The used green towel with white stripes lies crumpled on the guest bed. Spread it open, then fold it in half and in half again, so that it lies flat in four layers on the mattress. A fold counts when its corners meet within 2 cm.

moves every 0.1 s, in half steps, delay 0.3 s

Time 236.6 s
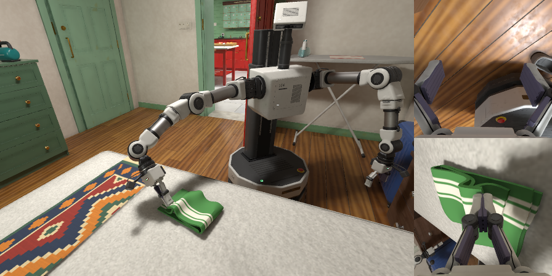C527 R461639396551576459434565539001e481569475 L708680465500600500406500466096e698553495

R518508491513502520500
hold
R507498500
hold
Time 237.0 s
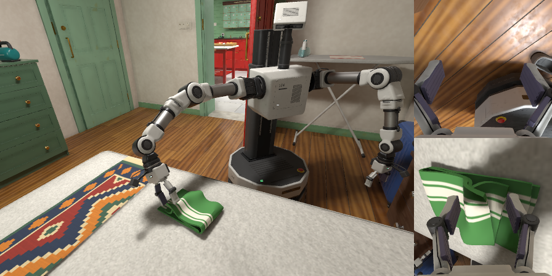C527 R462638395537586466426550545062e481561476 L708680466500600500406500466096e698553495

hold
hold
R507496492501500502500
R514494485
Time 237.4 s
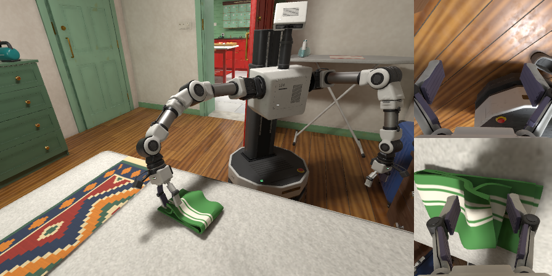C527 R464639395532589469424544547061e482559475 L708679465500600500406500466096e698553495

R520496480
R522494486
R517488493
R514478495
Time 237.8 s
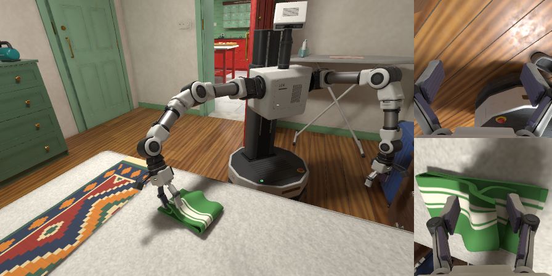C527 R465639392532590469423543547061e484560473 L708680466500600500406500466096e698553495

R510474497
R510474497500500500496
R507478500
R502482503
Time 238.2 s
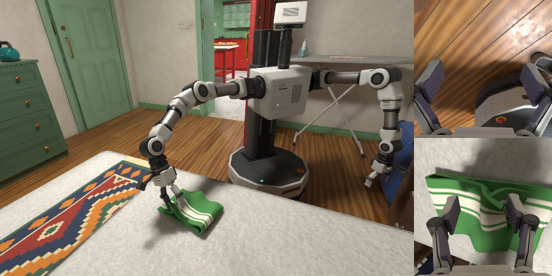C527 R468637390532590469423543547061e486559471 L708679465500600500406500466096e698553495

R501488504
hold
hold
R502496503500500500492
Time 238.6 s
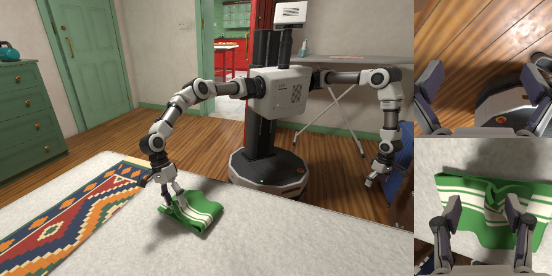C527 R469633389532590469423543547057e486557472 L708680466500600500406500466096e698553495

R502496503
hold
hold
hold
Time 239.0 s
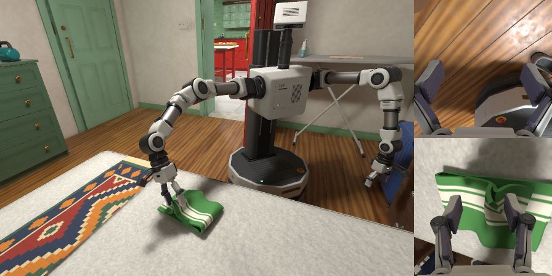C527 R469633389532590469423543547050e486556472 L708679465500600500406500466096e698553495

hold
R499498506
R496498508500500500490
R493500510
R493500508500500500482
R493502508
R495502506498500501487
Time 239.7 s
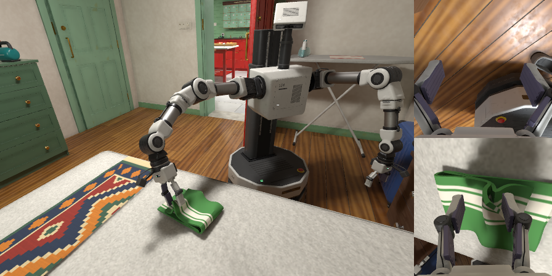C527 R468633390532590469423543547046e486557472 L708680465500600500406500466096e698553495

R494502509
R496502508
R498502507
hold
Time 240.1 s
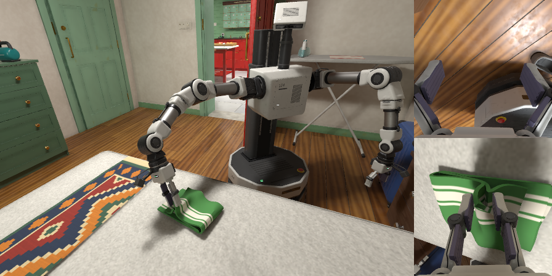C527 R467634391532590469423543547017e485558473 L708680465500600500406500466096e698553495

hold
R502496503500500500492
R502496503500500500492
R502496503500500500494
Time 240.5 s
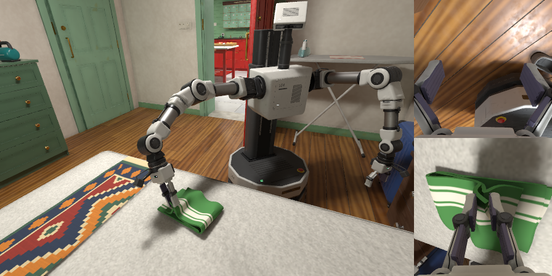C527 R466635391532590469423543547016e484558473 L708679465500600500406500466096e698553495

hold
hold
hold
hold
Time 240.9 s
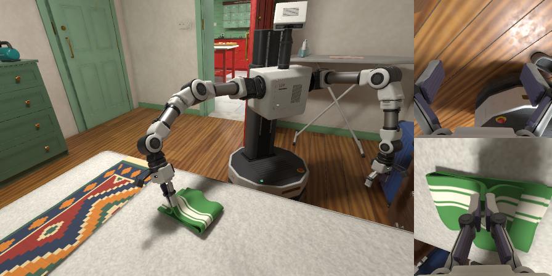C527 R466635391532590469423543547004e484558473 L708680465500600500406500466096e698553495

R500496503
hold
hold
R502496503
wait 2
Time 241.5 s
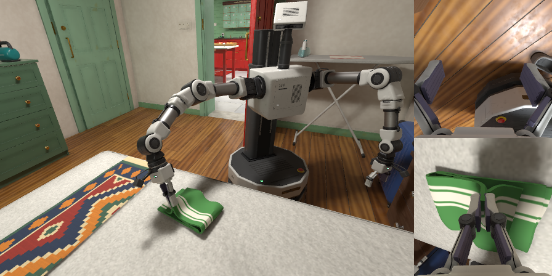C527 R466635391532590469423543547004e485558473 L708679465500600500406500466096e698553495

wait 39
R504484502499500498500
R507470500496500495500
R508460497494500492500
R506460498493500490500
R503462498490498487500
R502462499489498486500
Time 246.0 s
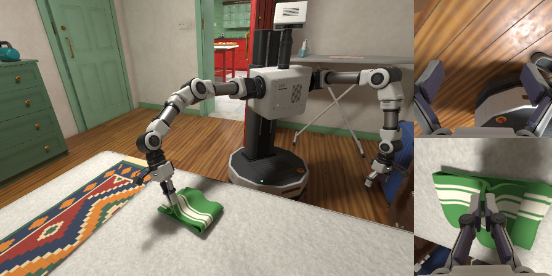C527 R466632391534589468424546547004e484557474 L708679465500600500406500466096e698553495

R501474502492498489500
hold
hold
hold
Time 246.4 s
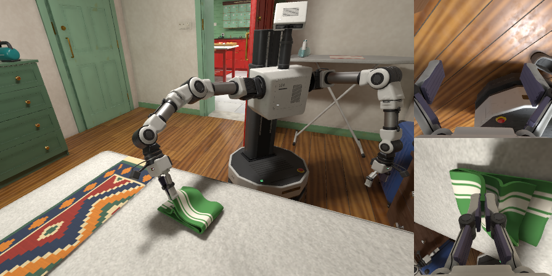C527 R467625390541583463428554543004e483556475 L708680466500600500406500466096e698553495

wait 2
R504486499501500502500
R505478494504500505500
R508470491505502506500
R510470490505502506500
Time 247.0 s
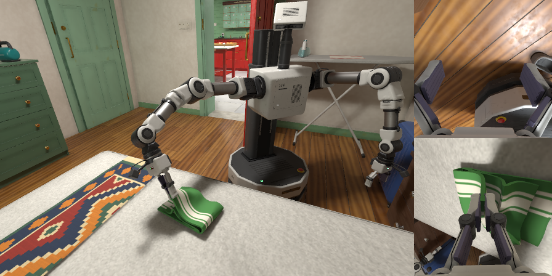C527 R467624390542583463429556542004e482557475 L708679466500600500406500466096e698553495

R510470490504502505500
R508472491504500505500
R506482495
hold
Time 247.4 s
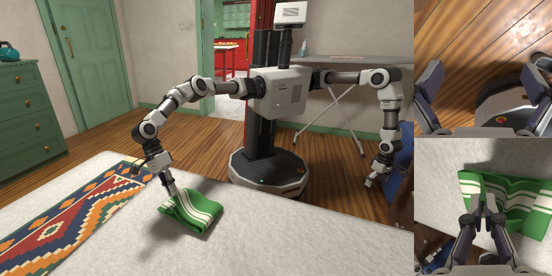C527 R468619387539585465427552545004e485554474 L708679466500600500406500466096e698553495

R502496503
hold
hold
hold
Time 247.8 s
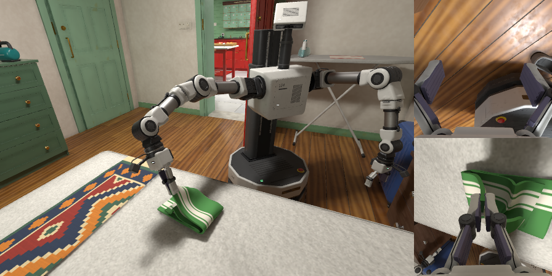C527 R469617386537586466426550545004e487554472 L708679465500600500406500466096e698553495

hold
R500514513499500498500
R495532521498500497500
R492544526496500495500
R491544524496500495500
R493542520
R492540516498500497500
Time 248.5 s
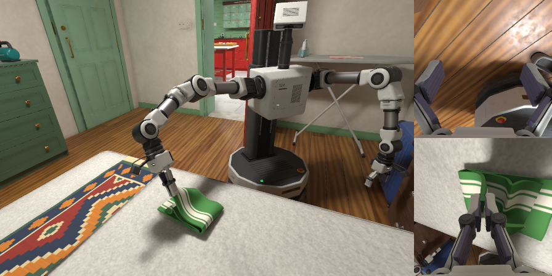C527 R468621388539585465427551545004e485554473 L708679466500600500406500466096e698553495

R492538513495500496500
R492536513
R496522511
R498506507499500498500
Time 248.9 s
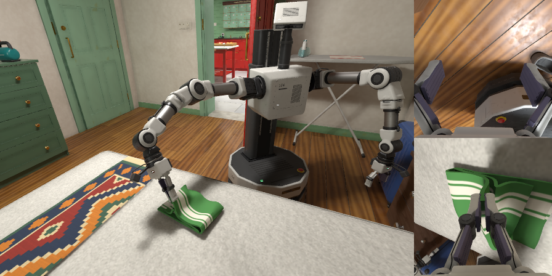C527 R466630391541584464428554544004e483558475 L708679466500600500406500466096e698553495

hold
hold
hold
hold
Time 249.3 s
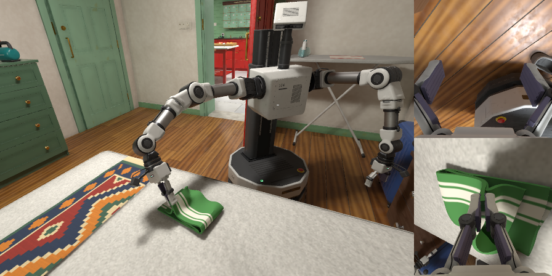C527 R465634392542582462429556543004e482561475 L708679465500600500406500466096e698553495

R501496504500500500522
R498496507500500500530
R488490514
R478484521501500502500
R469482528507500510500
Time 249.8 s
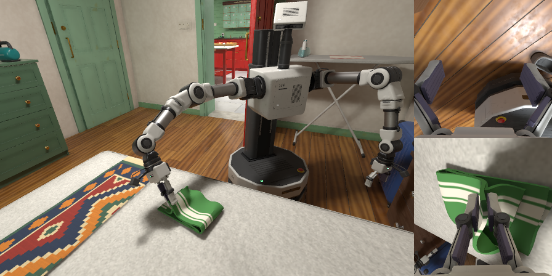C527 R465634392542582462429556543020e482561475 L708680466500600500406500466096e698553495

R467484529513502518500
R478490521
R491494512506500508500
hold
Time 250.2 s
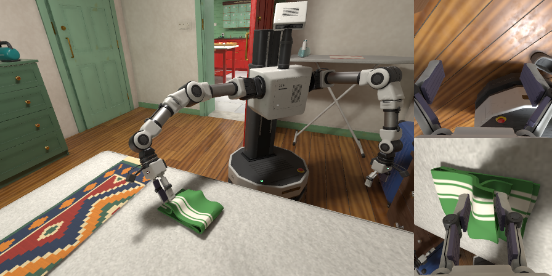C527 R460632396539585465427552544034e480561477 L708679466500600500406500466096e698553495

R502496503
hold
hold
hold
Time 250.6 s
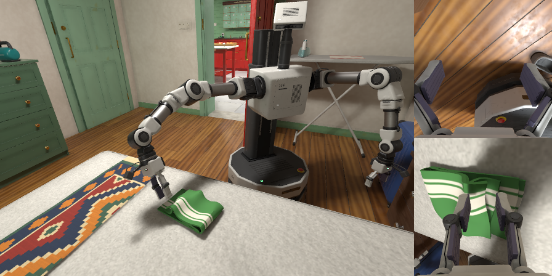C527 R457632397535588468425547546034e479559478 L708680465500600500406500466096e698553495

R506504515504502509500
R509510526511502519500
R514512532516502525500
R511512532519502526500
R511512532519502526500
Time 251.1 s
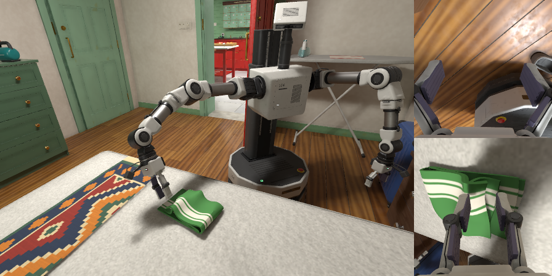C527 R457632398533589469424545547034e479558479 L708680465500600500406500466096e698553495

R510510530516502525500
R507504522510502517500
R504500512
hold
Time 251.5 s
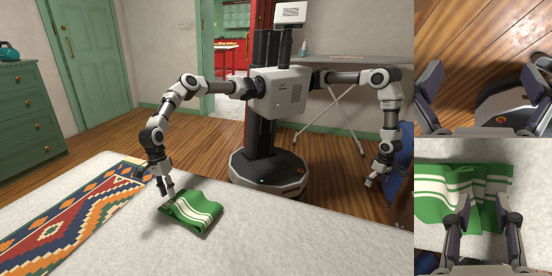C527 R459635403517596479419526552034e475554485 L708680466500600500406500466096e698553495

hold
hold
R492506499498500497509
R482518496496500495511
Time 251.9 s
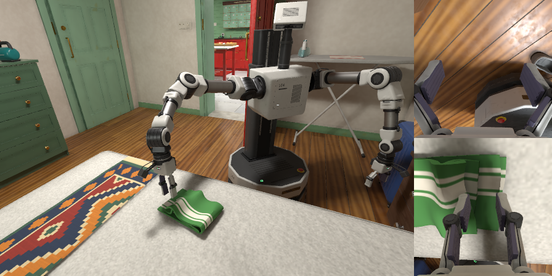C527 R460636406509598483418517554034e474554486 L708679465500600500406500466096e698553495

R482528496496500495500
R490528497
R497526500
R501526502
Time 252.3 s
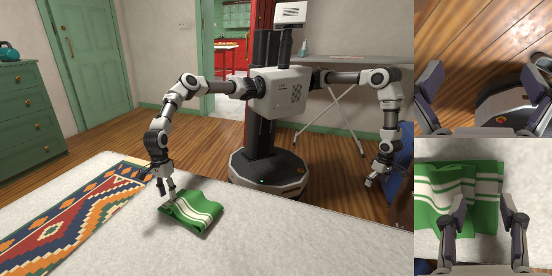C527 R458639405512598482418520554045e476554484 L708679466500600500406500466096e698553495

R504524502
R504518502
R503508500
hold
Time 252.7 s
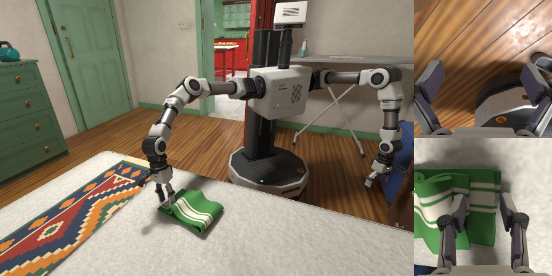C527 R457645404512598482418521554045e478557480 L708679465500600500406500466096e698553495

hold
R501500504
hold
R501500504499500498500
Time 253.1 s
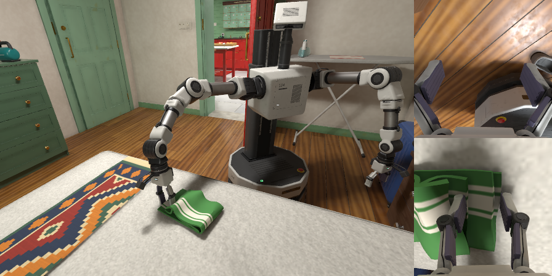C527 R457647404512598482418520554045e479558478 L708679466500600500406500466096e698553495

hold
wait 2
R499500506496500495496
R494500509493498490490
R493500510490498487500
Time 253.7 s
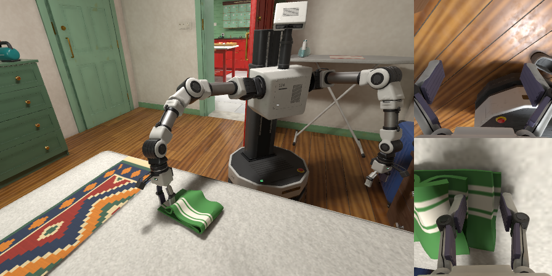C527 R457647404513597481418521554045e479558479 L708680466500600500406500466096e698553495

R491500512489498486492
R491500512489498486500
R490500510488498484493
R492500509488498484500
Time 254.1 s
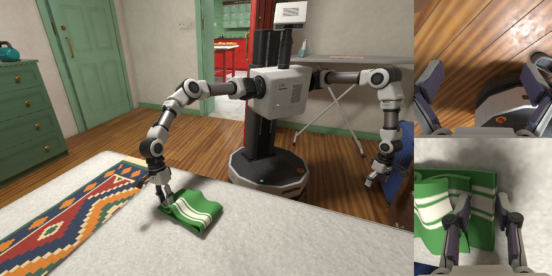C527 R456647405519595477419528552032e477559480 L708679466500600500406500466096e698553495

R492498509488498484495
R493500510488498484500
R493498510489500486500
R496498508493500490497
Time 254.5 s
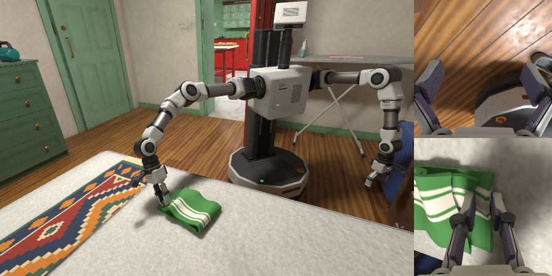C527 R454647406529591470422541548019e475562483 L708679466500600500406500466096e698553495

hold
hold
hold
hold
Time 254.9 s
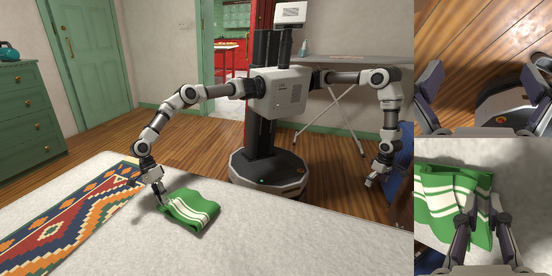C527 R453647407537586465426550545015e474565484 L708679466500600500406500466096e698553495

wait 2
R499496506502500503503
R497492510505500506513
R496484511506500508500
R494478509506500508500
hold
R501488504502500503500
